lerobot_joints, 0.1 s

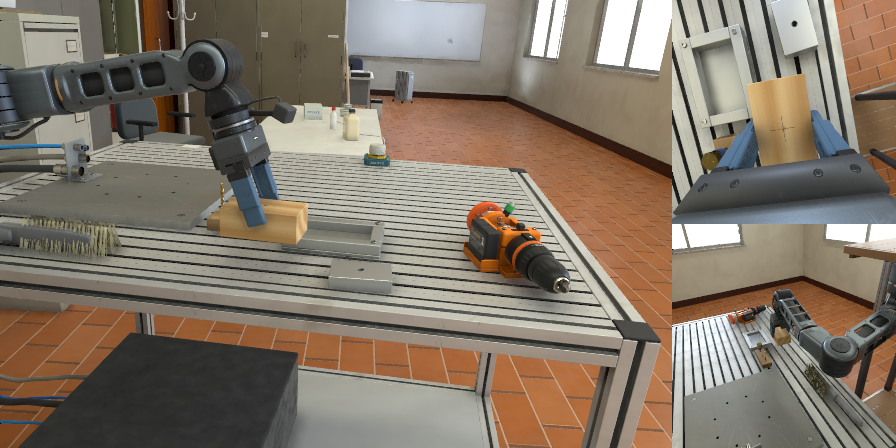R joints -15 84 81 115 92 82 -2, 676 -362 83, -5 -33 -94, -99 13 0, 70. Torso joints 334. Camera -102 -499 343, 94 3 -33, 5 -100 4
{"j1.pos": -14.7, "j2.pos": 83.7, "j3.pos": 80.5, "j4.pos": 114.6, "j5.pos": 92.3, "j6.pos": 81.6, "j7.pos": -1.5, "grip.pos": 74, "t1.pos": 334.5}

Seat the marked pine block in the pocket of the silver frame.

{"j1.pos": -8.7, "j2.pos": 84.4, "j3.pos": 80.7, "j4.pos": 105.3, "j5.pos": 93.2, "j6.pos": 80.3, "j7.pos": 0.7, "grip.pos": 64, "t1.pos": 334.5}
